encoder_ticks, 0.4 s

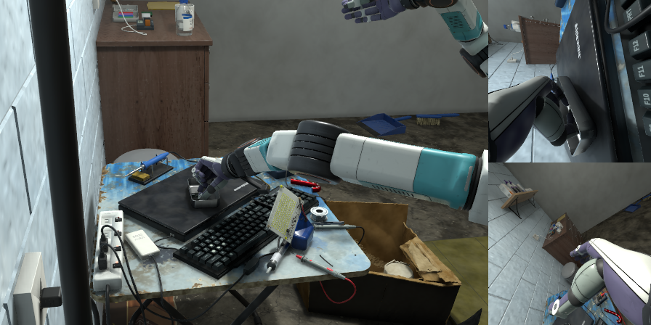R joints 123 51 -56 120 49 -100 146, 637 -193 1051, 82 48 -32, 45 -88 -16, 93, tips 15 -10 122, 21 103 119, 4 105 123, -13 105 119, -28 101 98. L joints 113 12 -125 58 -135 32 -152, 868 89 585, 50 48 -72, -69 72 0, 1, tips 18 -32 104, 18 -63 105, 7 -33 78, -8 -29 70, -18 -30 62. Torso joints 84. Camera 104 1036 1256, 50 -75 -43, -83 -56 3
3442,2628,1408,3411,2611,915,3712,93,15,-10,122,21,103,119,4,105,123,-13,105,119,-28,101,98,3339,2184,626,2708,513,2410,320,1,18,-32,104,18,-63,105,7,-33,78,-8,-29,70,-18,-30,62,84

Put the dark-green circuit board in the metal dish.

3442,2627,1408,3411,2610,915,3712,93,15,-10,122,21,103,119,4,105,123,-13,105,119,-28,101,98,3411,2214,630,2784,565,2446,289,13,17,-24,105,17,-72,106,7,-34,83,-9,-30,73,-17,-30,66,85
